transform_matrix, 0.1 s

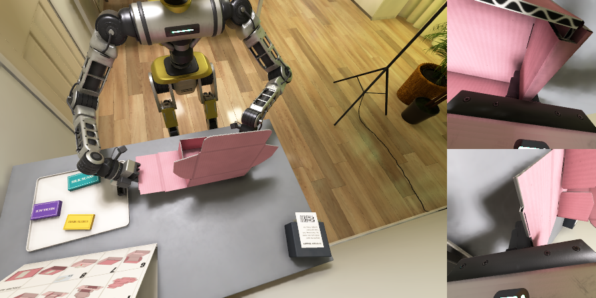R 479 -247 49, 26 66 -71, 1 73 68, 0. L 489 129 27, 39 -20 -90, 0 98 -22, 9. Base. Camera 799 -104 801, -44 20 -87, 31 95 6
right matrix: -0.966 0.006 0.258 0.479 0.181 0.730 0.659 -0.247 -0.184 0.683 -0.706 0.049; gripper: 0.000
left matrix: -0.921 0.004 0.390 0.489 -0.081 0.976 -0.201 0.129 -0.381 -0.217 -0.899 0.027; gripper: 0.009
base: 0.000 0.000 0.000

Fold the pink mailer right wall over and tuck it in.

right matrix: -0.966 0.005 0.259 0.479 0.188 0.704 0.685 -0.230 -0.179 0.710 -0.681 0.064
left matrix: -0.921 0.004 0.390 0.488 -0.036 0.995 -0.094 0.125 -0.388 -0.101 -0.916 0.026; gripper: 0.007
